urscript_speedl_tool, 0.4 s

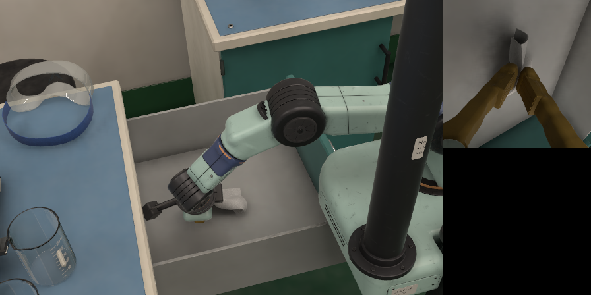R -101 823 686, -3 81 59, -4 -59 81, 2. Camera 889, -5 71 70, 100 7 0

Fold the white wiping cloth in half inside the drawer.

speedl(in_tool([0.008, -0.027, -0.003, 0.00, 0.01, -0.02]), a=5)
rq_move(241)
